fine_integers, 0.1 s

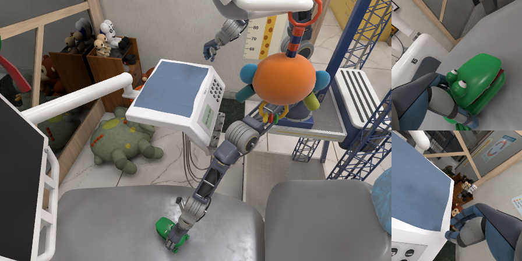R 616 -90 1085, 0 -1 -100, 84 -54 0, 15, tips 12 26 104, 17 53 105, 3 54 106, -11 54 102. L 649 659 656, 5 -9 -99, -54 -84 5, 74, tips 12 5 105, 17 -83 106, 3 -81 106, -10 -77 102. Camera 502 1034 1752, 11 -68 -73, -99 -17 0
61560,-8979,108461,27496,15061,-35,1499,1227,2580,10410,1742,5307,10546,346,5370,10550,-1060,5381,10244,64894,65889,65623,29428,-8624,1121,7433,1238,469,10492,1728,-8304,10592,350,-8145,10574,-1039,-7708,10211

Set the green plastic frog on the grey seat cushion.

61563,-8974,108449,27497,15059,-35,1502,1231,2551,10417,1740,5320,10550,265,5307,10503,-1062,5380,10244,64751,65719,65355,29348,-8593,1055,7668,1238,669,10392,1728,-8504,10493,350,-8345,10574,-1039,-8008,10211
